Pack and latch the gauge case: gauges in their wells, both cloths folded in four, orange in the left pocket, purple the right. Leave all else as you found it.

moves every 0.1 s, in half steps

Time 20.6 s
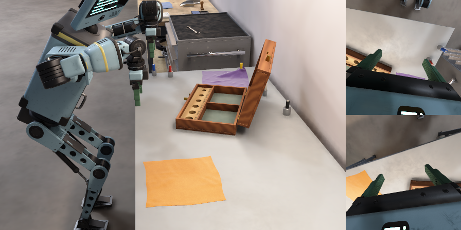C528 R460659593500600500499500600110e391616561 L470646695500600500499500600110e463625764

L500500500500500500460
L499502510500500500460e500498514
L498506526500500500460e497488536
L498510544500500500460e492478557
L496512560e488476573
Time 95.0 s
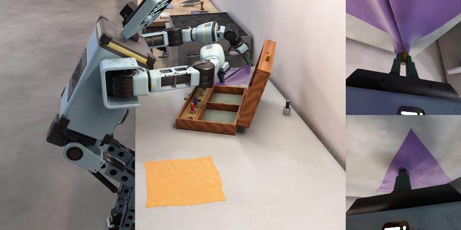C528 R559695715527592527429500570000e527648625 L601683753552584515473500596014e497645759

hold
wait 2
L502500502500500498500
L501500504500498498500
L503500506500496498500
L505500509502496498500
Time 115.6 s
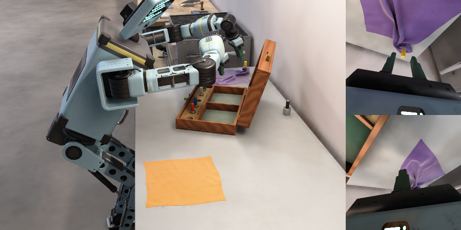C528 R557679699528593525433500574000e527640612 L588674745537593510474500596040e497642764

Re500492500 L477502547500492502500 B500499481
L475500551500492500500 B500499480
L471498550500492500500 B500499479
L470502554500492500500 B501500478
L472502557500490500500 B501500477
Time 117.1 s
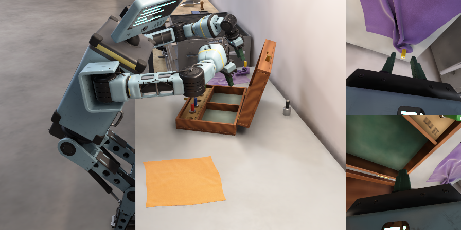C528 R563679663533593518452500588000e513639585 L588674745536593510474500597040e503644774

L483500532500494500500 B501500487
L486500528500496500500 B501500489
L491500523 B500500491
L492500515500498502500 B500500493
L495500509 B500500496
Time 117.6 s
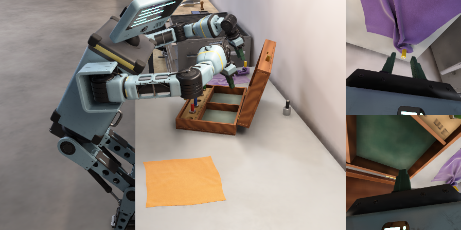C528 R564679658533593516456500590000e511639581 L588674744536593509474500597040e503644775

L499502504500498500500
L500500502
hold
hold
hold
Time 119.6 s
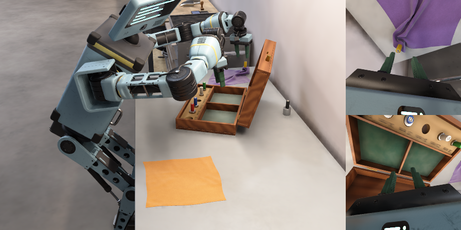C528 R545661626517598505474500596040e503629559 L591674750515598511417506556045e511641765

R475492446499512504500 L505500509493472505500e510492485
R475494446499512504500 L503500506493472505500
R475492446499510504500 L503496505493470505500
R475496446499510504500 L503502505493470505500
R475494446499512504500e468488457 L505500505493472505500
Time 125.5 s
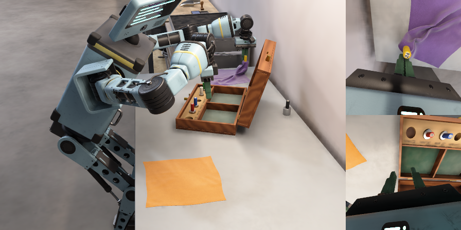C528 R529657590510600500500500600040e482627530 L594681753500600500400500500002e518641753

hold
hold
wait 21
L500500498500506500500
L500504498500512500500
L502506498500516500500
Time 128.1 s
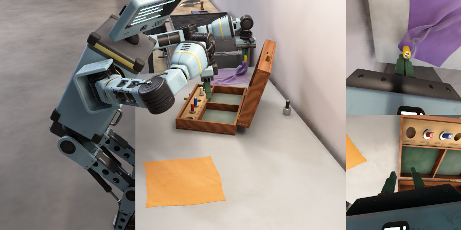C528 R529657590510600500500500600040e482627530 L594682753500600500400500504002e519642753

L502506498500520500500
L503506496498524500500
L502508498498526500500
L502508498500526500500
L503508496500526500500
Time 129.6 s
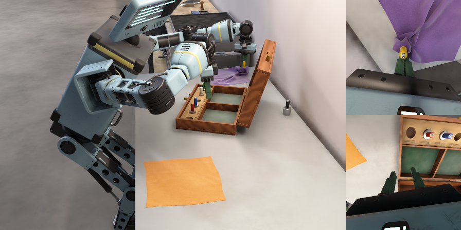C528 R529657590510600500500500600040e482627530 L593687746500600500411500547002e517645756

L487500476
L487502476
L487504480
L488502482
L492502485
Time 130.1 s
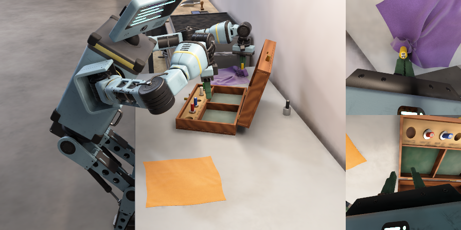C528 R529657590510600500500500600040e482627530 L590688740500600500411500546002e516647758

L495500489
hold
hold
hold
hold
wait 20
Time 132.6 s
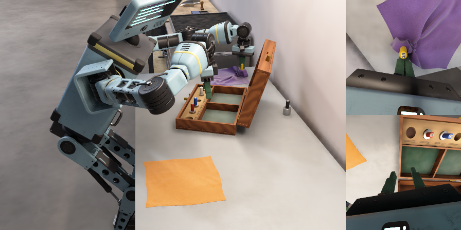C528 R529657590510600500500500600040e482627530 L589688739500600500411500547002e516647758

L501496504502496498500
L503494510506490497500
L503490519508486497500
L505488523508482497500
L507486525510480497500
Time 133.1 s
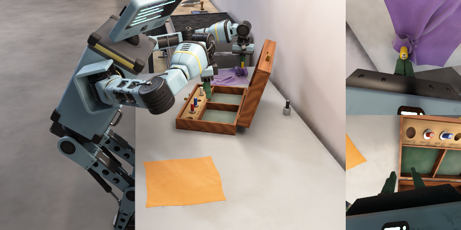C528 R529657590510600500500500600040e482627530 L590686743502600506406500535002e516646759

L506486527513478496500
L506486527513478496500
L506488527513478496500
L507492523517482496500
L507494519521486497500
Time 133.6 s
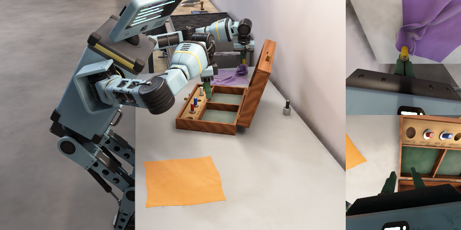C528 R529656590510600500500500600040e482627530 L592683750503598520401499517002e516644757

L506496517523488497500
L504498517523490497500
L504502517525490497500e504492488
L504502515525490497500
L504502513525490497500
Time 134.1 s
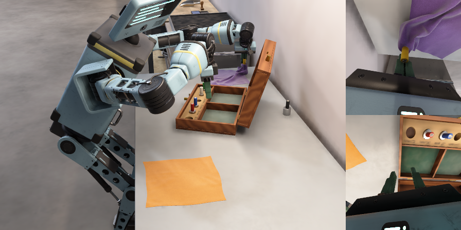C528 R529656590510599500500500600040e482627530 L593683754502592540400499508002e518643754

L502504514525490497500
L502502512525492497500
L503502510525492497500
L503504506525494497500
L503508505524498499500
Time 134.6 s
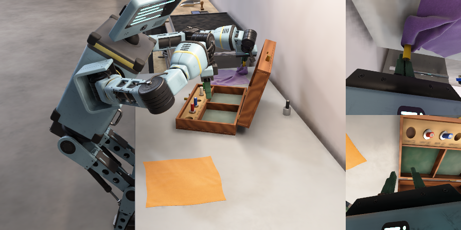C528 R529657590510600500500500600040e482627530 L594685757500579562400500500002e520644749

L502510502526500500500
L499510496524500499500
L497512490518500501500
L500512486
L500512484502500500500
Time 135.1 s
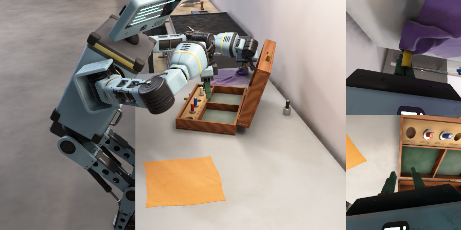C528 R529657590510600500500500600040e482627530 L594687756500568573400500500002e522647744

L500506488
hold
hold
hold
hold
hold
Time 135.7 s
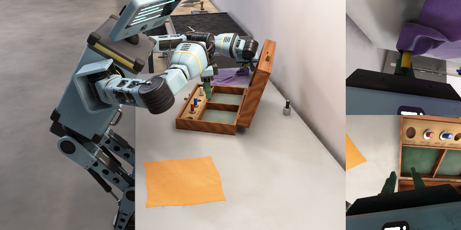C528 R529657590510600500500500600040e482627530 L594688754500568573400500500002e522647744

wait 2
L501498504
L503494508
L502488512
L502486514
L503488519
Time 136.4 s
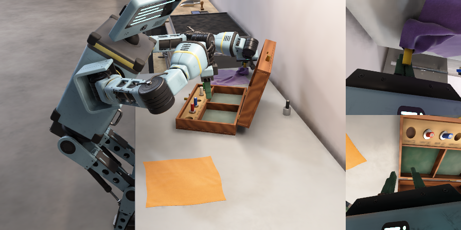C528 R529657590510600500500500600040e482627530 L594686756500568573400500500002e522646744

L503492521
L505496523
L505498525
L505500525
L505502523
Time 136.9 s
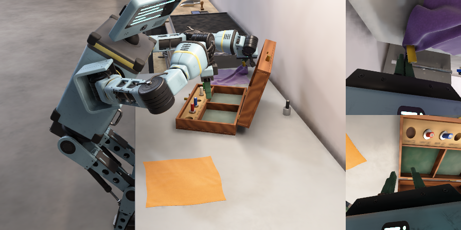C528 R529657590510600500500500600040e482627530 L595685763500568573400500500002e522646746

L503508519
L502512514
L502512502
L500510488
L499506480e503496490
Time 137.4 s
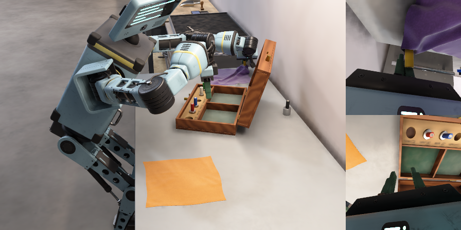C528 R529656590510600500500500600040e482627530 L596687765500568573400500500002e522647746

L499504476e506494487
L501502478
L501502482
L500498486
L499498490
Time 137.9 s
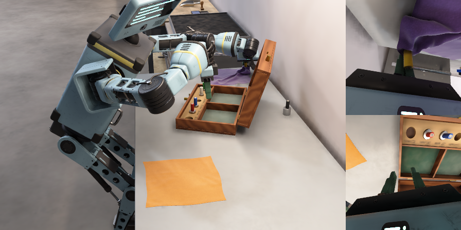C528 R529657590510600500500500600040e481627530 L596687759500568573400500500002e522646743

hold
L500500498
hold
hold
hold
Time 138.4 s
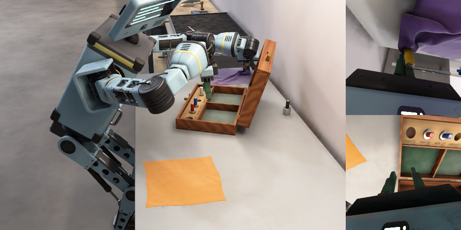C528 R529657590510600500500500600040e481627530 L596687758500568573400500500002e523646743

hold
hold
hold
hold
hold
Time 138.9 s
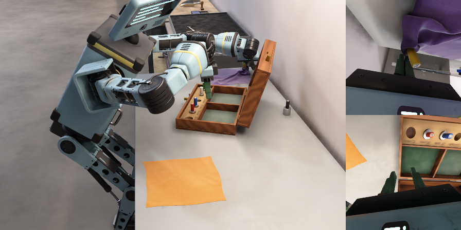C528 R529657590510600500500500600040e481627530 L596687758500568573400500500002e523646743

hold
hold
L500500498
L499500494
L499500490
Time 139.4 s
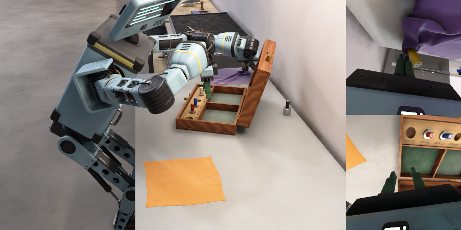C528 R529657590510600500500500600040e481627530 L596687758500568573400500500002e523646743

L500500488
L500500488
L500500488
L498500488
L498500488
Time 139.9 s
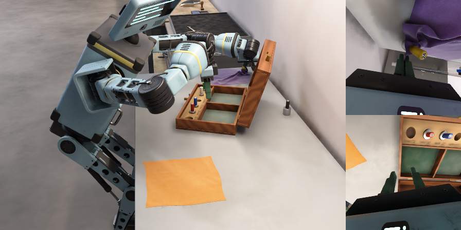C528 R529657590510600500500500600040e481627530 L596687754500568573400500500002e523647741

L500500488
L499500490
L499500492
hold
hold
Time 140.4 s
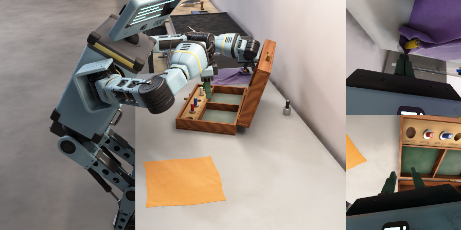C528 R529657590510600500500500600040e481627530 L595687752500568573400500500002e523647740

hold
L500500498
hold
hold
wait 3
L498500498
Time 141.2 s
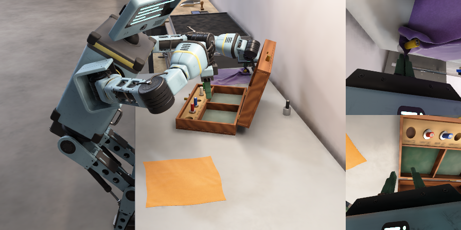C528 R529657590510600500500500600040e481627530 L596687752500568573400500500002e523647740

L497500494
L495500491
L496502487
L496502487
L496502487
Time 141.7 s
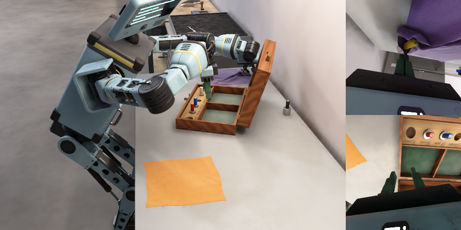C528 R529657590510600500500500600040e481627530 L595688749500568573400500500002e523647740

L497500492
L497502494500500500520
hold
hold
hold
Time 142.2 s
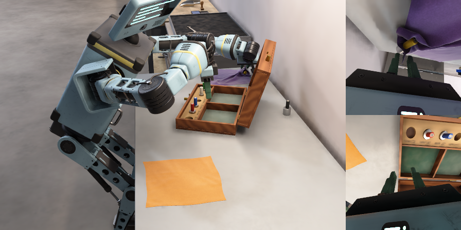C528 R529656590510600500500500600040e481627530 L594688748500568573400500500022e523648740

hold
hold
L500490498
L500480498
L500472498
L500470498500500502520
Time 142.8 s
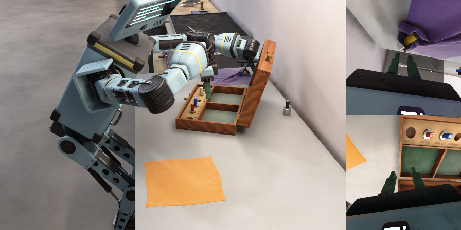C528 R529657590510600500500500600040e481627530 L594685748500568573400500500022e524646740

L502476500492504503500
L504488501481510505500
L503496505475514507500
L504498503475516507500
L503500505475514507500e490488529
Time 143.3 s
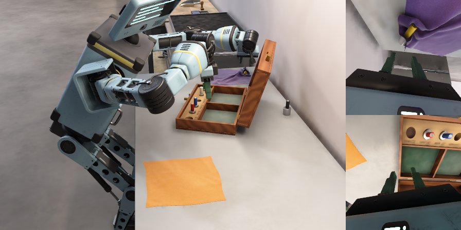C528 R529656590510600500500500600040e481627530 L595681748503579561401496510042e522643745

L501500504473514506500
L501500504473516506500
L503498505473516506500
L503500505473514508500
L501500504473514508500
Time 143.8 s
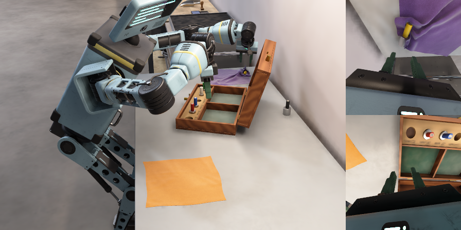C528 R529656590510599500500500600040e482627530 L595681749505591541403495524042e520641751

L501500504473516506500
L501500506475516507500
L501500506475514507500
L502498502475514507500
L502498502477514507500
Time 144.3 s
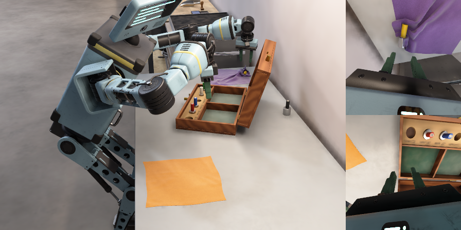C528 R529657590510600500500500600040e482627530 L596680751503599514408497540042e519641752

L502498502479512505500
L502498502483508504500
L500500502490506503500
hold
hold
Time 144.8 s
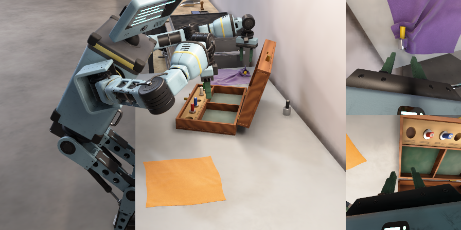C528 R529657590510600500500500600040e482627530 L596680751500600501412500547042e520640750

hold
L504504503500498498494
L507508505498498498500
L509512507499496496500
L511514508499496494500
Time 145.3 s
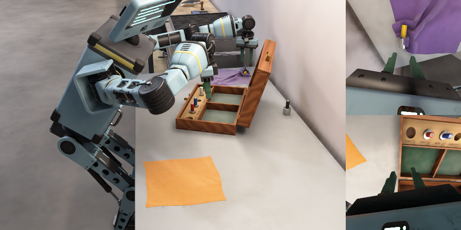C528 R529657590510600500500500600040e482627530 L597682752502600500411502545036e520640750

L511516510501496492500
L511518510501494492500
L513518510499494492500
L513518510499494492500
L509520509499494492500
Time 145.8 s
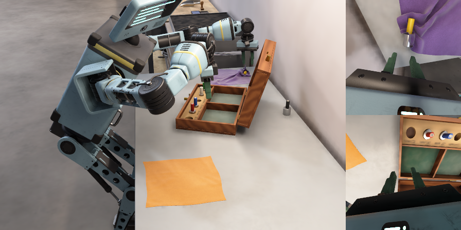C528 R529657590510600500500500600040e482627530 L600686754508600500409508541036e519643752

L509522505499496494500
L506522503
L502522502500500498500
L502522502
R500500500 L500522500
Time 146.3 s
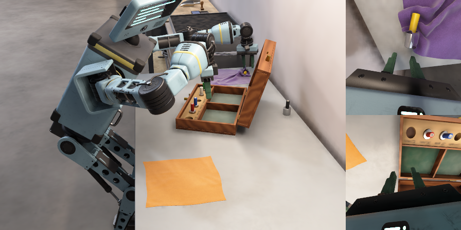C528 R529657590510600500500500600040e482627530 L601692756513599500409511539036e518647754

L495516489
L492506483e492502513
L491500479
L489500478
L489502478
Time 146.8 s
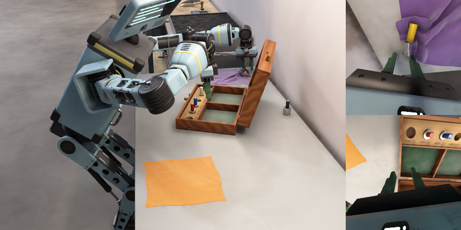C528 R529657590510600500500500600040e482627530 L599694751513599501409511539036e516649757

L491500481
L491500481
L492498483
L496498487
L497500492
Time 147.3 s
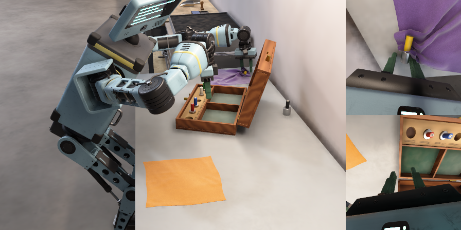C528 R529657590510600500500500600040e482627530 L597694746513599501409511539036e515650759

hold
hold
hold
L498500500500500500493
L496500501500500500486
L495502503
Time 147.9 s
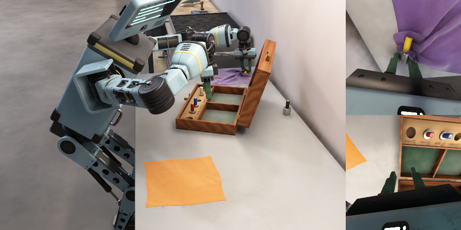C528 R529657590510600500500500600040e482627530 L597694746513599501409511539027e515650760

L496502501
hold
hold
L500502500500500500490
L500502500500500500490
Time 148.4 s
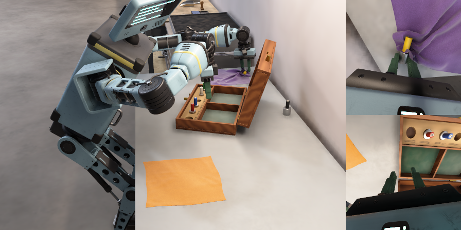C528 R529657590510600500500500600040e482627530 L596694746513599500409512539023e514650760

L500502500500500500490
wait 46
L499494504
L499486508
L500480514500498498500
L500480516501496494500
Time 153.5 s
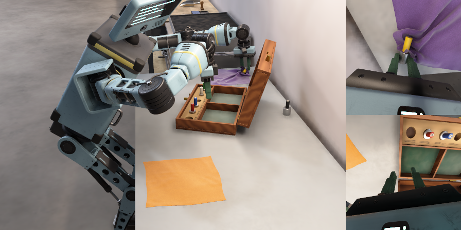C528 R529657590510600500500500600040e482627530 L596692748513599501408512538023e514649761

L499482518500492488500
L499488518501488482500
L497492520501486480500
L497494518501486482500
L497494520501486482500
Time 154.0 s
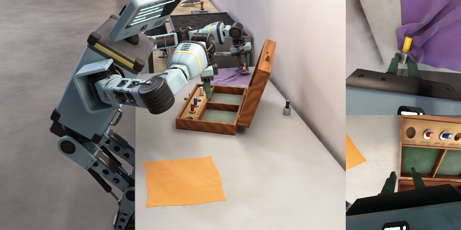C528 R529657590510600500500500600040e482627530 L596689753529596504408526528023e507651770

L497496520501486480500
L497496520501486480500e471498532
L499494518501486482500
L499494518500486484500
L498496516500488486500
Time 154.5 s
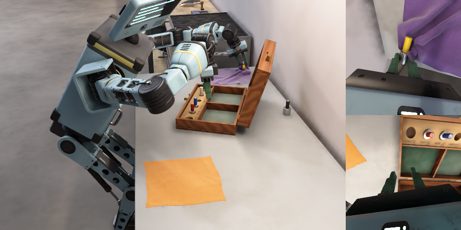C528 R529657590510600500500500600040e481627530 L595688759543590510411541517023e500651778

L498494512500492488500
L499496508501494492500
hold
L500500500500500498500
hold
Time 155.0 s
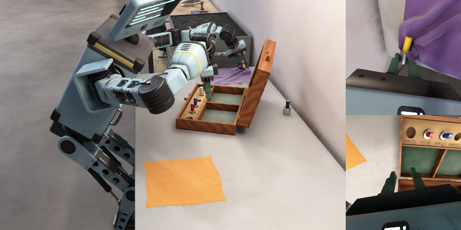C528 R529657590510600500500500600040e481627530 L595688760548587512412546514023e497651780

hold
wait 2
L501500496 B500500501
L505500491 B500500504
L508498483500502500500 B500500506
L513498478500504500500 B500500508
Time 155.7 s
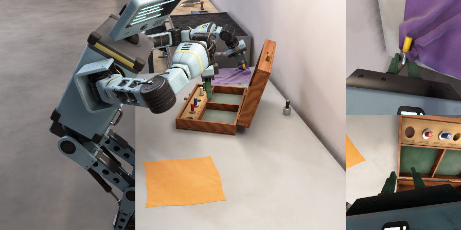C528 R530657591510600500498500600040e483627531 L595688760547587512412546514023e497652780

L516498472500504500500 B500500511
L519500466500506498500 B500500513
L522500461500506498500 B500500515
L522500457500506500500 B499501517
L525498451500508500500 B499501519
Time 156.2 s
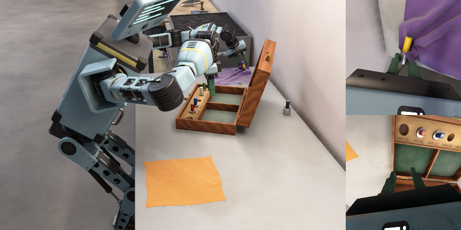C528 R533657597510600501494500600040e489627535 L595688760547587512412546514023e497653778

L527498449500508500500 B500500520
L530498446500508500500e531494468 B500500521
L532498442500510498500 B500500522
L530498442500510498500 B500500523
L531498440498510500500 B499501523
